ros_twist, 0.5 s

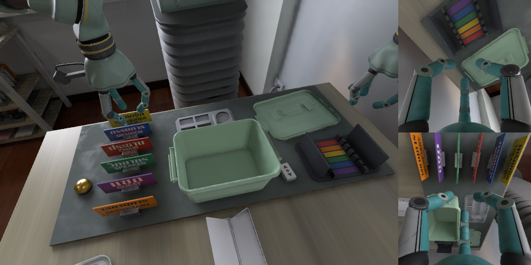R 475 -278 233, -1 0 -100, -88 48 0, 41, tips 0 -31 146, 23 13 146, -23 13 146. L 573 322 185, -1 0 -100, -7 -100 0, 41, tips 0 31 147, 24 -13 146, -24 -13 146. Base. Camera 863 -173 554, -64 10 -76, 24 97 -7

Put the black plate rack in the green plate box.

right_twist: {linear: {x: 0.033, y: -0.075, z: -0.117}, angular: {x: 0.01, y: -0.01, z: 0.59}}
right_gripper: {position: 0.044}
right_thumb: {thumb_x: 0.000, thumb_y: 0.000, thumb_z: 0.000}
right_index: {index_x: 0.000, index_y: 0.000, index_z: 0.000}
right_middle: {middle_x: 0.000, middle_y: 0.000, middle_z: 0.000}
left_twist: {linear: {x: 0.086, y: 0.047, z: -0.069}, angular: {x: -0.02, y: 0.00, z: -0.03}}
left_gripper: {position: 0.044}
left_thumb: {thumb_x: 0.000, thumb_y: 0.000, thumb_z: 0.000}
left_index: {index_x: 0.000, index_y: 0.000, index_z: 0.000}
left_middle: {middle_x: 0.000, middle_y: 0.000, middle_z: 0.000}
cmd_vel: {linear: {x: 0.000, y: 0.000}, angular: {z: 0.000}}
